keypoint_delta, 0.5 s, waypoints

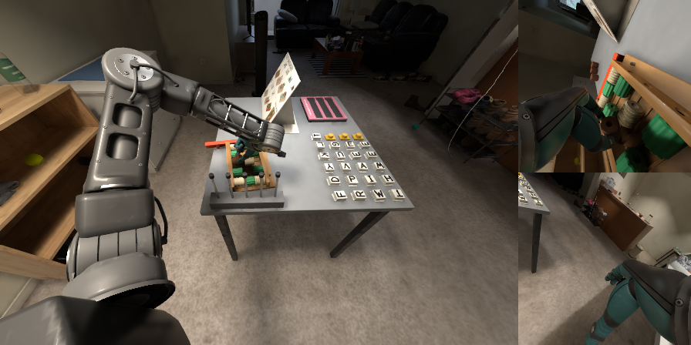R 409 393 -280, 0 100 0, 89 0 45, 96, tips 15 -12 123, 21 106 124, 4 106 125, -13 107 122. L -85 494 519, -60 80 -9, 18 3 -98, 16, tips 14 -25 124, 15 -67 126, 7 -45 65, -11 -43 57. Base. Head 63 49. Camera 555, 0 75 66, 100 0 0

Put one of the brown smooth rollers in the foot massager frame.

R500500500 L500511500497500515502501486t501494499i501507499m500500500r500500500 B500500500 E499500
